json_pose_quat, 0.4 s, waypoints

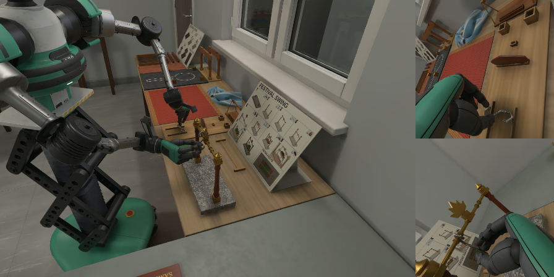R 506 24 152, 87 48 -5, 48 -88 0, 7, tips 15 34 124, 24 56 126, 7 56 125, -10 42 58, -22 41 53. L 365 335 52, -22 7 -97, -31 -95 0, 4, tips 15 -33 125, 16 -61 125, 6 -43 74, -10 -40 66, -21 -39 59. Base. Camera 643 -688 697, -12 81 -58, 99 15 1
{"right": {"position": [0.506, 0.024, 0.152], "rotation": [0.172, -0.702, -0.181, -0.667], "gripper": 0.007, "thumb": [0.015, 0.034, 0.124], "index": [0.024, 0.056, 0.126], "middle": [0.007, 0.056, 0.125], "ring": [-0.010, 0.042, 0.058], "little": [-0.022, 0.041, 0.053]}, "left": {"position": [0.365, 0.335, 0.052], "rotation": [0.018, -0.981, 0.158, 0.115], "gripper": 0.004, "thumb": [0.015, -0.033, 0.125], "index": [0.016, -0.061, 0.125], "middle": [0.006, -0.043, 0.074], "ring": [-0.010, -0.040, 0.066], "little": [-0.021, -0.039, 0.059]}, "base": [0.000, 0.000, 0.000]}

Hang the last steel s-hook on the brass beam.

{"right": {"gripper": 0.023, "thumb": [0.015, 0.028, 0.124], "index": [0.024, 0.065, 0.126], "middle": [0.006, 0.065, 0.125], "ring": [-0.010, 0.042, 0.062], "little": [-0.022, 0.041, 0.058]}, "left": {"thumb": [0.015, -0.032, 0.124], "index": [0.015, -0.061, 0.125], "middle": [0.006, -0.044, 0.074], "ring": [-0.010, -0.040, 0.065], "little": [-0.021, -0.040, 0.059]}}
